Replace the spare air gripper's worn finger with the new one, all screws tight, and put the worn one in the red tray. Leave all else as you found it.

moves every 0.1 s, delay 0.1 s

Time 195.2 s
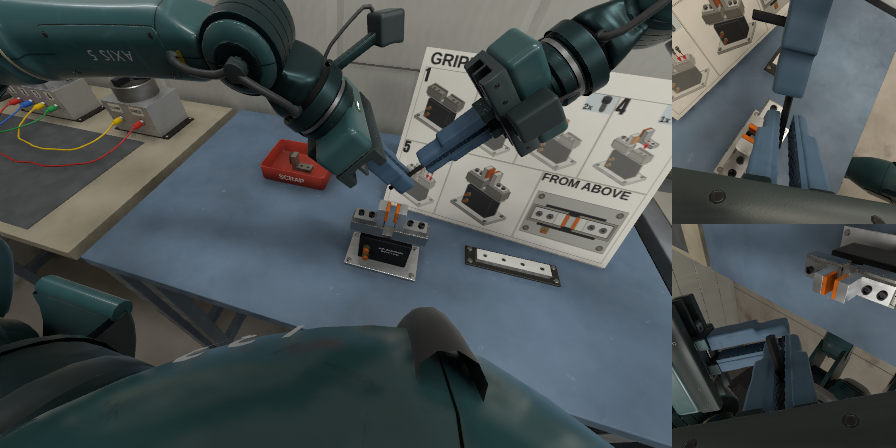C550 R527552316429571496571571504005e617534267 L523558315571571504506500400006e409522318 E517550

hold
hold
R500500501500500500514
hold
hold
hold
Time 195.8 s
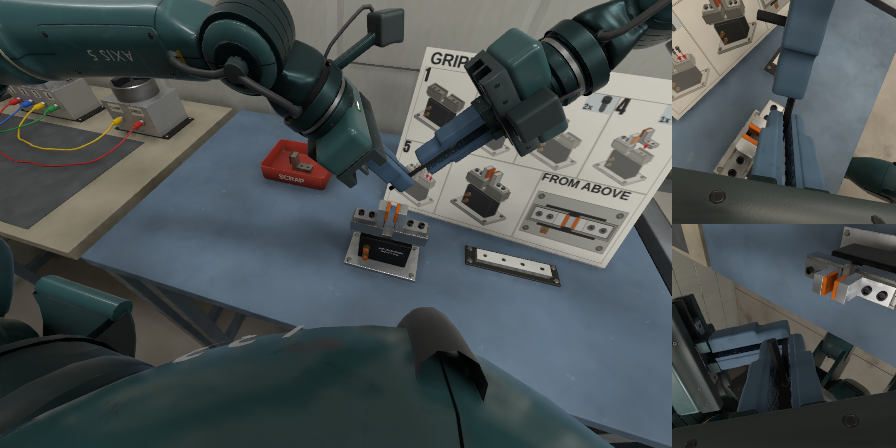C550 R527552316429571497571571504015e617534267 L523558314571571504505500400005e409522318 E517550

R503497499
R508492499
R516484501
R524476503
R529470503500500500531 L496502502498499501500
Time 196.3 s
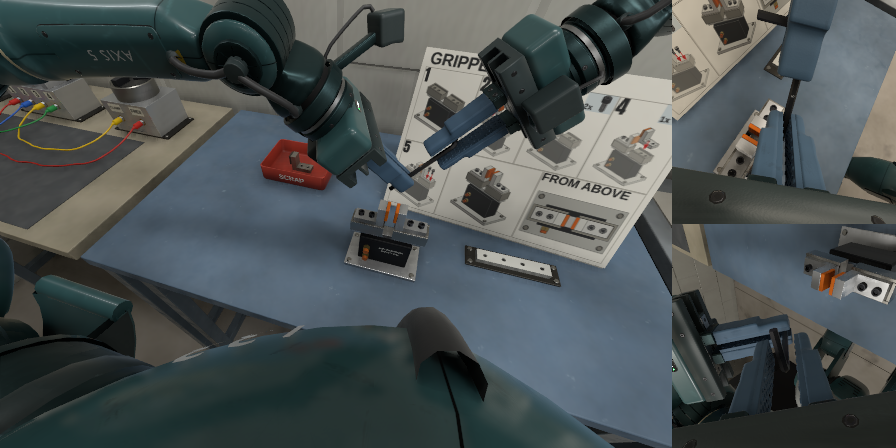C550 R530548316429571497571571504019e618533266 L523558314571571504505500400005e409522318 E517550

R531468502 L490504506496497503500
R529472501 L479508513494493505500
R524478499 L467512521490489508500
R516484499 L458515527488486510500e478506485
R510490500 L455517530488485511500e480505485
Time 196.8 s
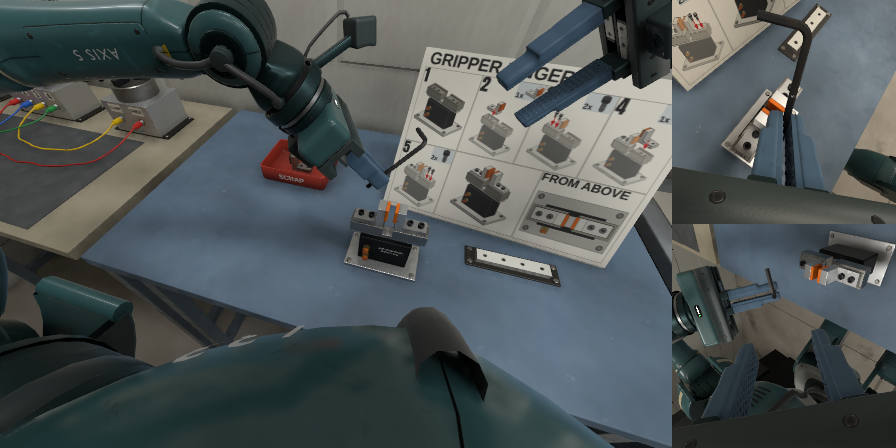C550 R546533317429571497571571504050e621527262 L514561320565576503516491402005e403525315 E517550

R506495501 L455517530488484511500e483503486
L455518529489483512500
L455519528490482512500
L453520529490482512500
L453519530491482511500
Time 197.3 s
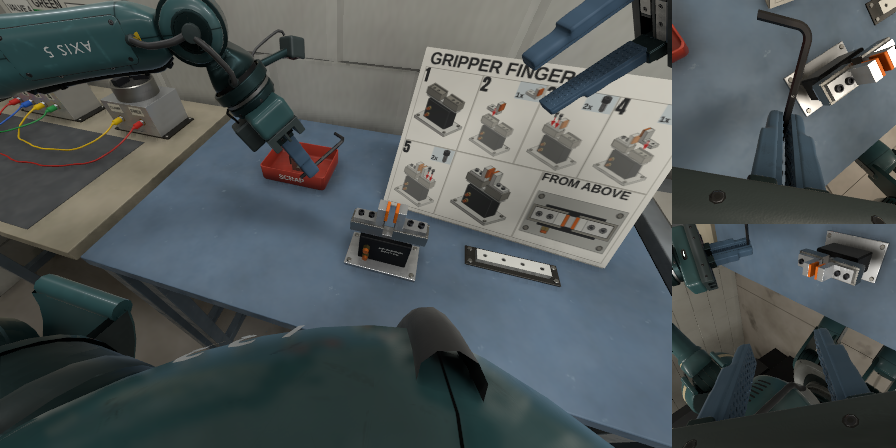C550 R549530317429571497571571504050e621526261 L489571336546589502548477416005e394527307 E517550

L454518529492482511500
L454518530493481512500
L453519531494481512500
L454518530495481512500e501499501
L455515530496480512500e504497504
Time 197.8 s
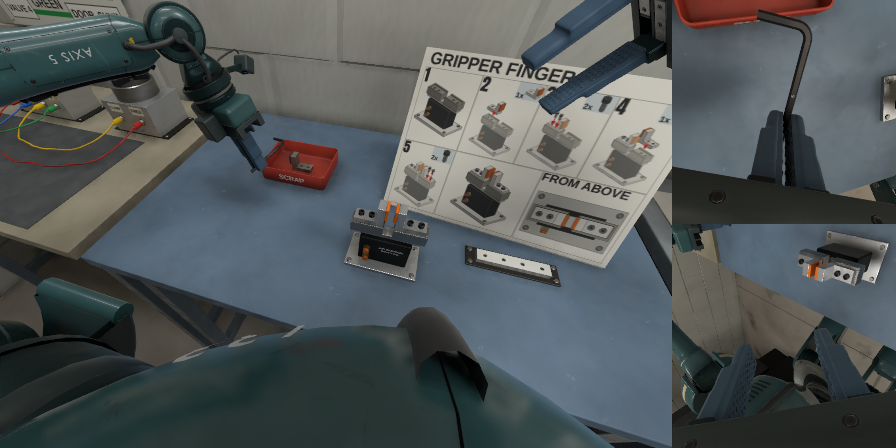C550 R549530317429571497571571504050e621526261 L463581352526597501579479442005e391530305 E517550

L456514530497480512500e505498505
L455517529497481512500
L460522526498484511500
L470531521500487508500
L482535514501492505500
